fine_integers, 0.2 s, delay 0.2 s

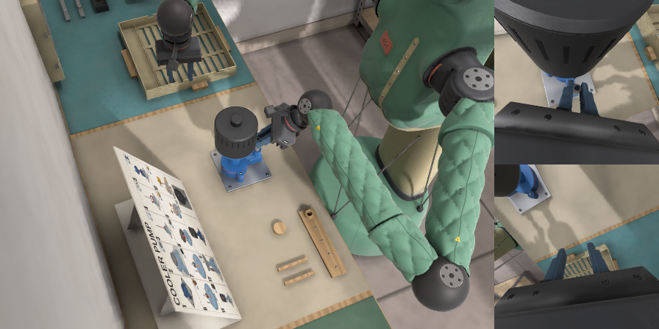R 777 -70 210, 0 0 -100, 98 -17 0, 41. L 619 123 103, 57 -25 -78, -40 -91 0, 14. Base. Camera 987 877 1306, -22 -49 -85, -94 34 5
77725,-7015,21001,-24056,-20182,-19,4075,61874,12290,10321,27846,-5900,9749,1373,0,0,0

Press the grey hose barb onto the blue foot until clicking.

77839,-6995,20919,-24055,-20184,-3,4075,62097,12278,8883,27857,-5901,9687,634,7,-4,3
